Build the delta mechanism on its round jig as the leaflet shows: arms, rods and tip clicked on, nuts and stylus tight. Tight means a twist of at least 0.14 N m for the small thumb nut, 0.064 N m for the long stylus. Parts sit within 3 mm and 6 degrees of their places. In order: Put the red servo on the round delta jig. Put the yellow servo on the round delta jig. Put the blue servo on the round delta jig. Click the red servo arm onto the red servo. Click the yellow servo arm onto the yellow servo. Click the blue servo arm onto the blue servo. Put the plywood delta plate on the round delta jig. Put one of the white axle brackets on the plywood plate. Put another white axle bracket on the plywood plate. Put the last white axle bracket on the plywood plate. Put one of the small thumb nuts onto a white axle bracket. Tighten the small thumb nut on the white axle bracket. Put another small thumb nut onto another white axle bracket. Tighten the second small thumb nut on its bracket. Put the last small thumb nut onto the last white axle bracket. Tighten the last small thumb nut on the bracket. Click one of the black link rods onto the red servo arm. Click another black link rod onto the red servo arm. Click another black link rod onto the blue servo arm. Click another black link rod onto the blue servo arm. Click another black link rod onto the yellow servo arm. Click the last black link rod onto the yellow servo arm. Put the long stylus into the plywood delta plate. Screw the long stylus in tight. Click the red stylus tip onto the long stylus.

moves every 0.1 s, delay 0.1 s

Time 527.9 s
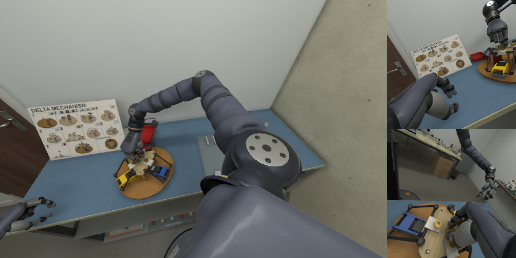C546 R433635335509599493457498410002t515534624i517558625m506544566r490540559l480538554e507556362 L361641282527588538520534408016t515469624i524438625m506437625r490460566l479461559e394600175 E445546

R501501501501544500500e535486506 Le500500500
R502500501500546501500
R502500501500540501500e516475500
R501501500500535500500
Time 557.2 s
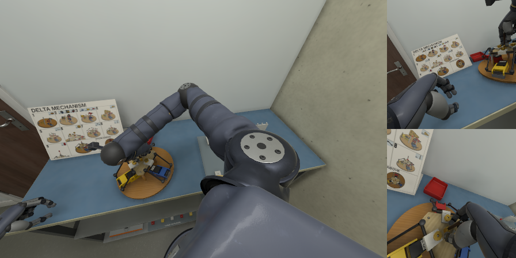C546 R433633335490600501511500599009t515530625i515563626m506544569r490541562l479540556e493565357 L361641282527588538520534408016t515469624i524438625m506437625r490460566l479461559e394600175 E445546

R500500502499449501500t500501500m500500502r500500502l500500502
R500500501500449500500m500500502r500500502
R500499501500449500500m500500502e548485508
R499499501499450501500m500500502r500500502l500500501
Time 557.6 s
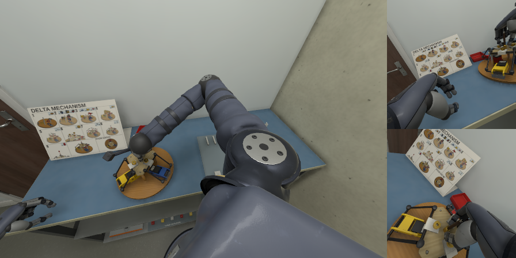C546 R433633335493600494439501580008t515530625i515563625m506543571r490540565l478540558e512560363 L361641282527588538520534408016t515469624i524438625m506437626r490460566l479461559e393600175 E445546

R499499501499453501500m500500502
R500500501499456501500m500500502e520485500 Le499500500
R499500501499464501500t499498500l501499501
R498500501499473501500
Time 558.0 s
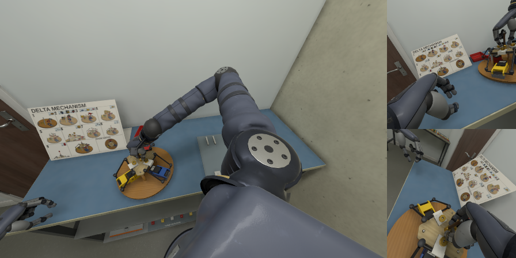C546 R433633335498599490403501524006t516532624i515563625m507543574r490540566l478540559e525554364 L361641282527588538520534408016t515469624i524438625m506437625r490460566l479461559e393600175 E445546

R499500501500477500500
R500500501500479500500t499497500
R499500502500479500500
R499500501500478501500t500499500e496506500
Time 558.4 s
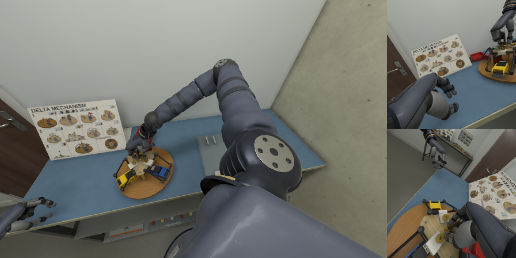C546 R433633335502599490401501489008t515530624i515563625m507543574r491540566l479539560e524547364 L361641282527588538520534408016t515469624i524438625m506437625r490460566l479461559e393599175 E445546

R499499500500477501500e502522501
R500500500500476500500t500501500e502527502
R500499500500475500500e498526500 Le501499500
R500500499500468500500e491528499
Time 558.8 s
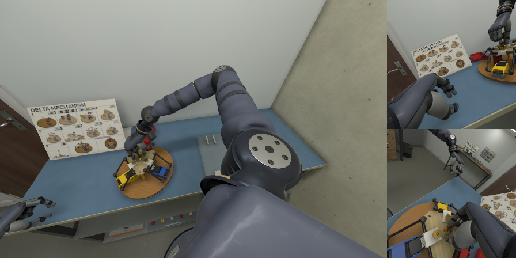C546 R433632335505599491410501456008t515530624i515563625m507543574r491540566l479539560e523553364 L361640282527588538520534408016t515469624i524438625m506437625r490460566l479461559e393599175 E445546

R499501498500458500500
R498500498499451500500
R498499499499449500500
R499500499500449500500e452506489
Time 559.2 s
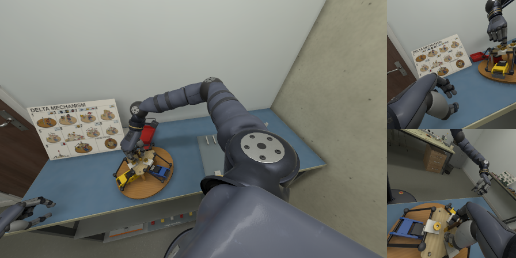C546 R433632335509599495454500411008t515530624i515563625m507543574r491540566l479539560e514563363 L361640282527588538520534408016t515469624i524438625m506437625r490460566l479461559e393599175 E445546

R500500498501449500500
R501500499501448500500e453498485
R501501499501449500500e456494484
R499501500501464500500
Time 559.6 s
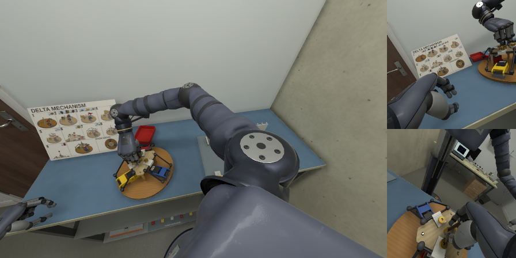C546 R433633334509600502528499404008t515530624i515563625m507543574r491540566l479539560e494565358 L361641282527588538520534408016t515469624i524438625m506437625r490460566l479461559e393599175 E445546

R499503501501484499500
R502505502
hold
hold
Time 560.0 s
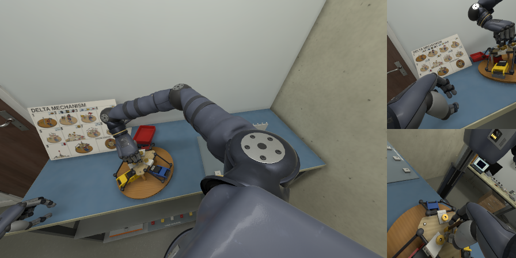C546 R433634335509599504550499413008t514530624i515563625m507543574r491540566l479539560e487564354 L361641282527588538520534408016t515469624i524438625m506437625r490460566l479461559e393599175 E445546

hold
R499501500501501500500t501500500i500498500
R499501500502501501500t501504500i501495500
Ri501495500
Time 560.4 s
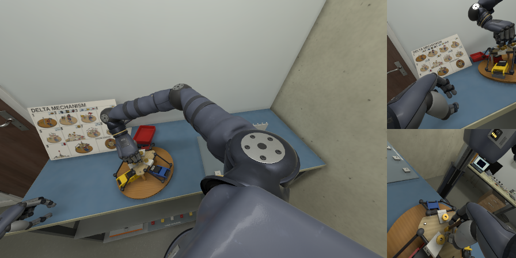C546 R433634335509599505549500413007t514531624i515562626m507543574r491540566l479539560e487564354 L361641282527588538520534408016t515469624i524438625m506437625r490460566l479461559e394599175 E445546

R500500501500504500500i501495500
R500500501500521500500t500499500i500498499e514499507
R500501501500540500500t501504499i501494498m500500499r500500499l500500499
R500500502500549501500t501508498i501490497m500500497r500500497l500500498
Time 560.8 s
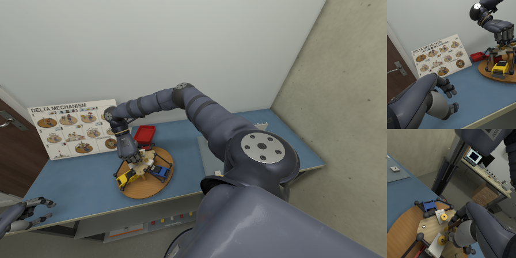C545 R433634335510599504529501404003t514533624i516559626m507543574r491540566l479539560e490564356 L361641282527588538520534408016t515469624i524438625m506437625r490460566l479461559e394599176 E445546

R501500503500551501500t502511497i502489496l500500497e546498515
R501500502500551501500m500500497r500500497l501500497
R501500501499551501500t503510497i502488496m500500497r500500497e547493510
R501500501499552501500m500500497l501501497
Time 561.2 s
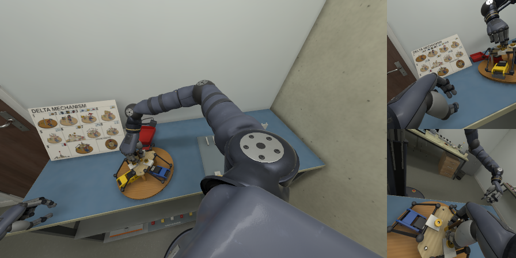C546 R432636335510599497456502410001t514535624i517558625m507543571r491540563l479539557e507564362 L361642282527588538520534408016t515469624i524438625m506437626r490460566l479461559e394600175 E445546

R501500501500550501500m500500497r500500497e536483505
R502500501500541501500
R501500500500531501500m500500497r499500497l500500498e515482502
R501500500500526501500
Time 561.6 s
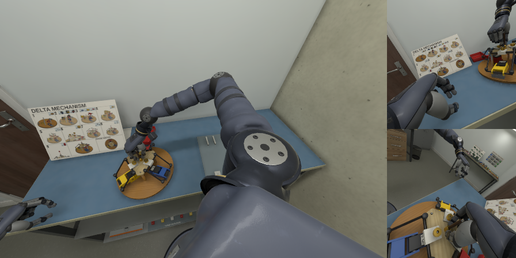C546 R432635335505600492410501456001t514535624i516558626m507544567r491540560l480540554e522558364 L361641282527588538520534408016t515469624i524438625m506437626r490460566l479461559e393600176 E445546

R501500500500525501500
R501500500500525500500t503511497m500500497r500501498l500501499e502489500
R502500499500525500500
R501500499500525500500
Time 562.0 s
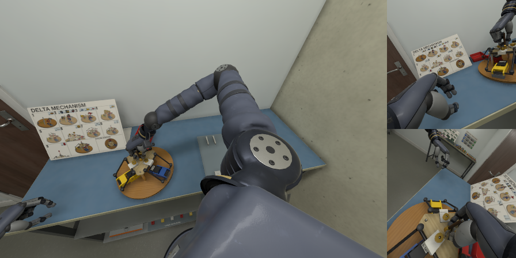C546 R433635335501600491400501492001t514535624i516558625m507544564r490540558l479540552e525552364 L361641282527588538519534408016t515469624i524438625m506437625r490460566l479461559e393600175 E445546

R501500499500526500500t504510497m500501499r500501499l500501499
R501500499500532500500
R501500499500540501500
R501500499500546501500r499502499e479516499
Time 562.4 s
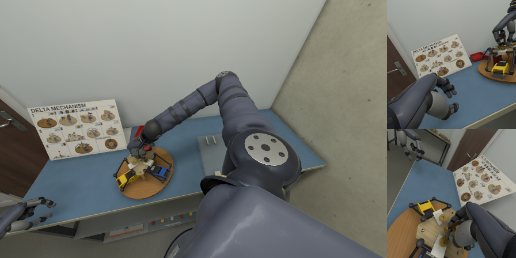C546 R433635335497600491407500536002t514535624i516558625m507544563r490541557l478541551e526557364 L361641282527588538520534408016t515469624i524438625m506437625r490460566l479461559e393600175 E445546

R500500499500549500500
R500500499500551500500
R500500498500552500500e452517491
R500500498501552500500
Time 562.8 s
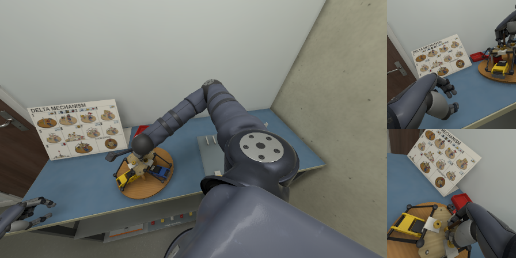C546 R433635335490599495454500589002t515534624i516558625m507545563r490543556l478542551e514564363 L361641282527588538520534408016t515469624i524438625m506437625r490460566l479461559e393599175 E445546

R499500498501551499500e453519484
R499500498500551499500
R499500498500551499500e462513482
R499499499500538499500e471501487
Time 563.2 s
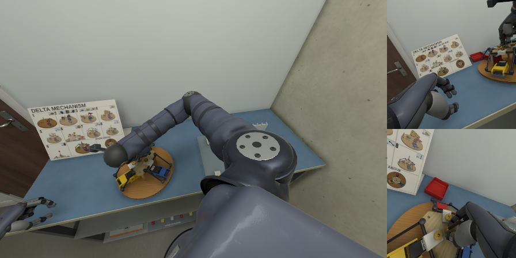C546 R433635335489599504528500596002t514534624i516557625m507545563r490543556l478542551e496573357 L361641282527588538520534408016t515469624i524438625m506437626r490460566l479461559e393600175 E445546

R499499499500518499500
Rt505511497i501490497
hold
hold
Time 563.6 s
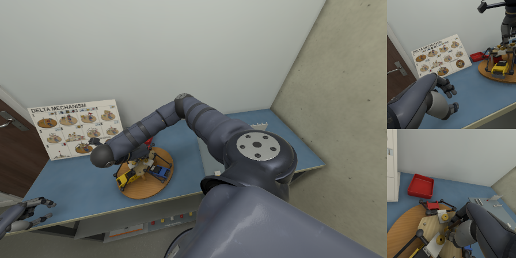C546 R433635335490599507551499586002t514534624i516558626m507545563r490543556l478542551e489573353 L361641282527588538520534408016t515469624i524438625m506437625r490460566l479461559e393600175 E445546

Rt502505499i501495499
R499499500t499500500i501500500e498493501
Rt499498500i500501500
Rt500497500i500503500
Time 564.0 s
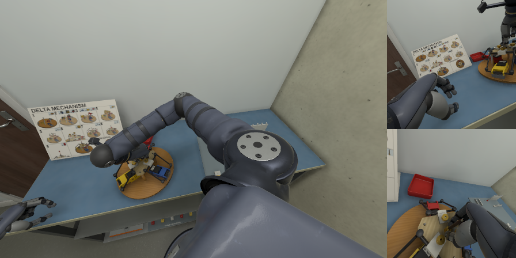C546 R433635335490599507551499586004t513533624i516559626m507545563r490543556l478542551e488572353 L361641282527588538520534408016t515469624i524438625m506437625r490460566l479461559e393600175 E445546

R500500500
Rt501498500
Rt501500500i500502499m500500502r500498502l500499502
Rt501500500i499502499r501497503l500499504
hold
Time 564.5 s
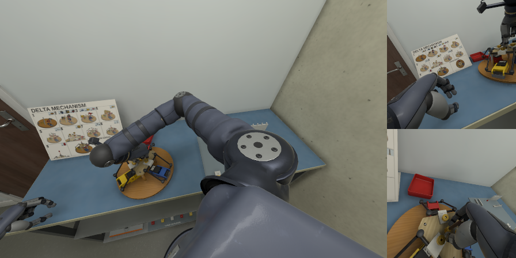C546 R433635335491599506551499586007t514531624i516561626m507545563r490542556l478541551e488572353 L361641282527588538520534408016t515469624i524438625m506437625r490460566l479461559e394600175 E445546

Rm500500502r500500502l501499502
R500497500
R500494500m500500502r500501501l501499501e498491501
R500494500500486500500m500500502r500500502l500500502e505484506
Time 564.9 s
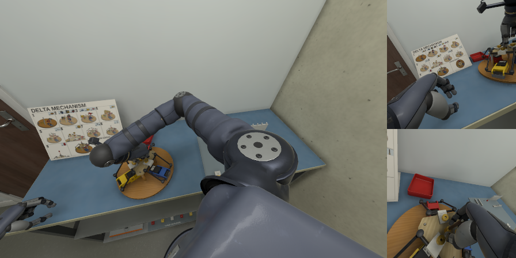C546 R433634335491599506551499586008t514531624i515563625m507544566r490540559l478540555e488571353 L361641282527588538520534408016t515469624i524438625m506437625r490460566l479461559e394600175 E445546

R500497501500464500500l500500502e520481513
R501499502500450500500m499500502r500499503
R502499501500445500500m499500502r500500502l500500502
R501500501500445499500t501500500r500500502
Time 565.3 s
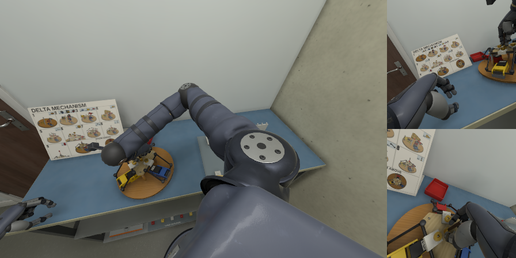C546 R433633335489599502509499600008t514531624i515563625m507544567r490540562l478540557e496564358 L361641282527588538520534408016t515469624i524438625m506437625r490460566l479461559e394600176 E445546

R500500501500445499500m500500502r500500502
R499499501500445500500m500500502r500500502l501500501
R499499501499445501500m500500502r500500502e547484505
R499500501499450500500m500500502
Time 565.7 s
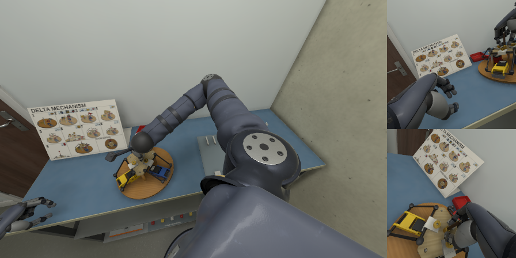C546 R433633335493600494433500574008t515531624i515564625m506544570r490540564l478540558e517559363 L361641282527588538520534408016t515469624i524438625m506437626r490460566l479461559e394600175 E445546

R499499501499458500500m500500502l500499501
R499500500499463501500m500500502
R498500501499468501500m500500502e497480499
R499500501500473500500m500500502
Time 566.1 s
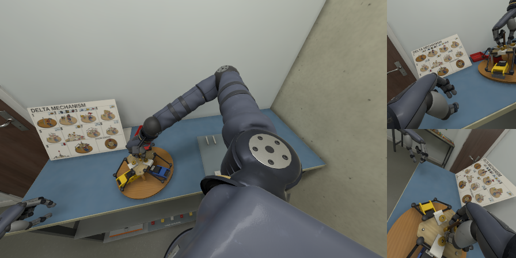C546 R433633335499600491401501517007t516532624i515564625m506544572r490540566l479539560e526552364 L361641282527588538520534408016t515469624i524438625m506437625r490460566l479461559e393599175 E445546

R499499502500477500500m500500502
R499499501500478500500e496499500
R498499501500478500500e500515501
R499501500500474500500e502528502
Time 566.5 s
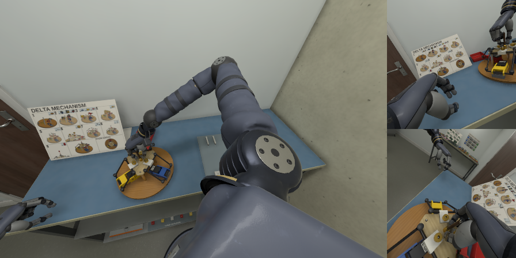C546 R433633335502600491402501480008t515531624i515564625m506544574r490540566l479539560e523546364 L361641282527588538520534408016t515469624i524438625m506437625r490460566l479461559e394600175 E445546

R500500500500469500500e498532501 Le500499500
R500500499500465500500e491531499
R499500498499460500500
R499500499500452500500
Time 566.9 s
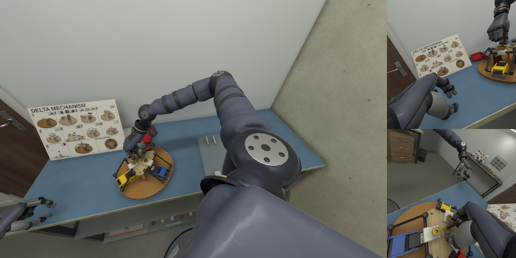C546 R432632335507600493420501440008t515531624i515564625m506544574r490540566l479539560e521559364 L361641282527588538520534408016t515469624i524438625m506437625r490460566l479461559e393599175 E445546

R499500499500447500500
R499500498500445499500
R500500498501445499500e447504485
R500500498501445499500
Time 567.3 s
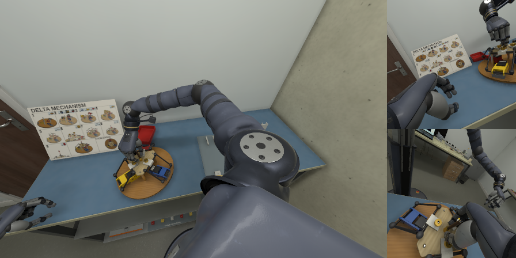C546 R433632335510600498483500401008t515531624i515564625m506544574r490540566l479539560e504565361 L361641282527588538520534408016t515469624i524438625m506437625r490460566l479461559e393599175 E445546

R500501499501457499500e462498485
R500504500501479500500
R501504502501494500500
hold
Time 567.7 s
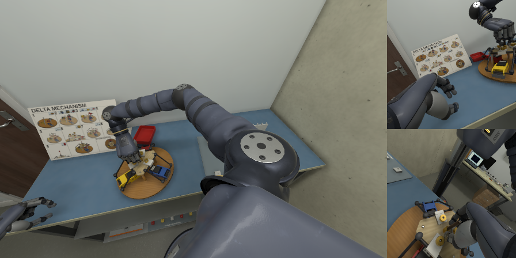C545 R433633335509600504541500409008t515531624i515564625m506544574r490540566l479539560e489565355 L361641282527588538520534408016t515469624i524438625m506437626r490460566l479461559e394600176 E445546

hold
hold
Rt501498501
R500502500t501503500i501496500
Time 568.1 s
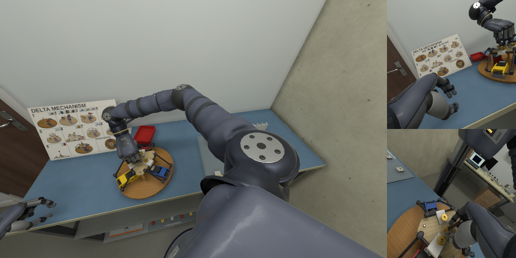C546 R433634335509599505542501409007t514532624i515564625m506544574r490540566l479539560e489565355 L361641282527588538520534408016t515469624i524438625m506437626r490460566l479461559e393599175 E445546

R500504501i500496500
R501505501500500499500t500504500i500496500
Rt500501500
R500501500500512500500t501502499i501496499m500500499l500500499
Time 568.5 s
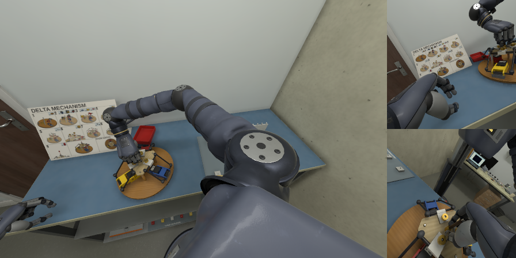C546 R433635335510599505542500409003t515534624i515561625m506544574r490540566l479539560e488566355 L361641282527588538520534408016t515469624i524438625m506437625r490460566l479461559e393599175 E445546

R499501500500534500500t501506498i501493498m500500497r500501498l500501498e526501511
R500500502500549501500t501510497i501490497r500500497l501500497
R501500503500554501500i501491497m500500497l501501497e550498516
R502500502500556501500t503510498i501491497m500500497r500500497
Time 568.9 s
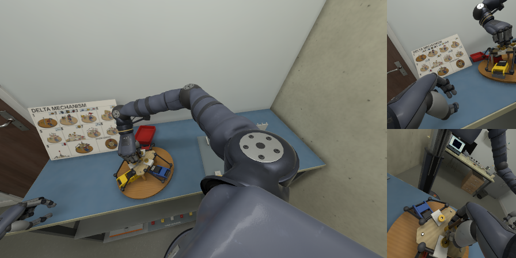C546 R432635335511599501501501400001t513535623i516559625m506544572r490541564l479539558e498566359 L361641282527588538520534408016t515469624i524438625m506437625r490460566l479461559e394600176 E445546

R501500501500556501500m500500497r500500497l501500498e551490511
R501500501500551501500m500500497l500500498
R501500501500543501500t503509497m500500497r500500497l500500498e532486504
R501500501500538501500
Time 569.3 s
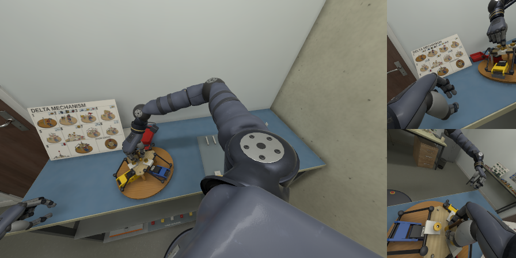C546 R432635335508599494429502430001t514535624i516559625m507544569r491540561l479540555e518563363 L361641282527588538520534408016t515469624i524438625m506437625r490460566l479461559e393599175 E445546

R501500500500534501500m500500497r500501497l500501498e514484501
R501500500500531501500
R501500499499529500500m500500497l500501498e511498500
R501500499499528500500t502508498i501492498r499501499
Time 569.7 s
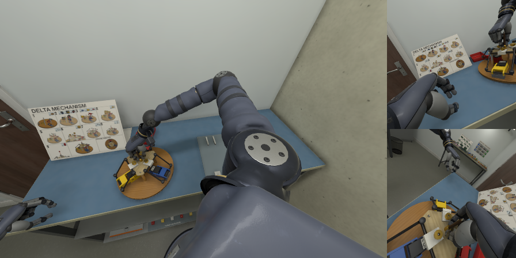C546 R433636336503600491403501475001t515535624i516559625m507544565r491541558l479541553e525557364 L361641282527588538520534408016t515469624i524438625m506437625r490460566l479461559e393600175 E445546

R501500500500530500500t502509497i501491497m500501498r499501499l500501499
R501500499501533500500i502490497l500501499
R500500499501535500500t503509497r500501499
R500500500500540500500
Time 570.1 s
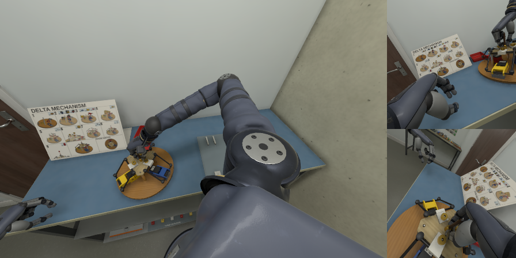C546 R433635335499600490402501519002t514536624i516559625m507545563r490542557l478542551e528560364 L361641282527588538520534408016t515469624i524438625m506437625r490460566l479461559e393600175 E445546

R500500500500547500500
R500500499501553500500e461519496
R500500499501556500500
R500500499501556500500e447520488
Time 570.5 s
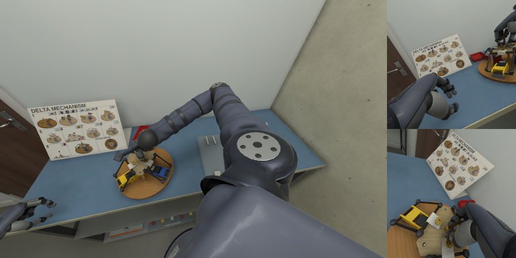C546 R433635335492599493435501576002t515535624i516558625m507545563r490542556l478542551e519568363 L360641282527588538520534408016t515469624i524438625m506437625r490460566l479461559e393599175 E445546

R499500499501556499500
R499500499501555499500e452521481
R499500498500555499500e454508481
R499500499500545499500t505512497i501492497r500501500e462492487
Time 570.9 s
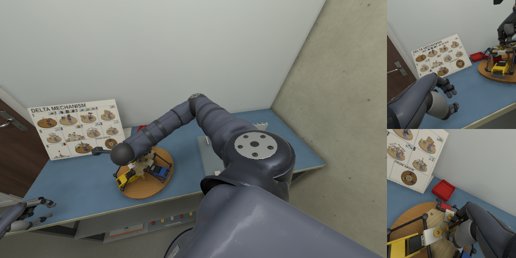C546 R433635335489599501512500599003t513534624i517558625m507545563r490542556l478542551e499577357 L361641282527588538520534408016t515469624i524438625m506437625r490460566l479461559e393599175 E445546

R499499500501524498500
hold
hold
hold
